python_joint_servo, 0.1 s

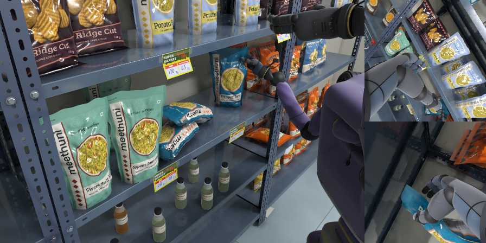R joints 16 22 47 122 30 -33 89, 451 -587 1173, 91 16 37, 14 -99 9, 50, tips 16 7 106, 26 73 106, 7 73 106. L joints 104 26 -24 99 78 -83 123, 473 92 1452, 4 -100 -2, -95 -5 31, 83, tips 17 11 104, 26 -92 107, 7 -92 107. Torso joints 298. Camera 732 795 1547, 0 -89 -46, -100 0 -1
right.servo_j([0.275, 0.384, 0.820, 2.128, 0.527, -0.571, 1.556])
right.gripper.move(0.050)
right.move_thumb(0.016, 0.007, 0.106)
right.move_index(0.026, 0.073, 0.106)
right.move_middle(0.007, 0.073, 0.106)
left.servo_j([1.817, 0.447, -0.427, 1.727, 1.356, -1.455, 2.139])
left.gripper.move(0.083)
left.move_thumb(0.017, 0.011, 0.104)
left.move_index(0.026, -0.092, 0.107)
left.move_middle(0.007, -0.092, 0.107)
torso.move(0.298)

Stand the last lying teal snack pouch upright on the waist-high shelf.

right.servo_j([0.243, 0.388, 0.843, 2.159, 0.536, -0.579, 1.576])
right.move_thumb(0.017, 0.007, 0.106)
right.move_index(0.026, 0.072, 0.106)
right.move_middle(0.007, 0.072, 0.106)
left.servo_j([1.820, 0.447, -0.427, 1.726, 1.357, -1.456, 2.139])
